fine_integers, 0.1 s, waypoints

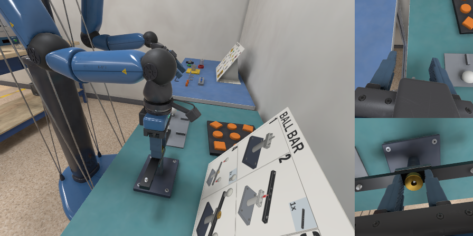R 565 -227 118, 0 0 -100, 20 -98 0, 38. L 446 290 178, 73 15 -66, 7 -99 -14, 60. Base. Camera 717 -539 435, -27 81 -53, 94 35 6
56534,-22695,11766,31220,3080,3,3814,44584,28964,17800,-27291,-60,-12035,5967,0,0,0

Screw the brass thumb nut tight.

56460,-22730,11827,29223,11420,14,3814,44586,28874,17749,-27303,-56,-11998,5967,39,-17,-4
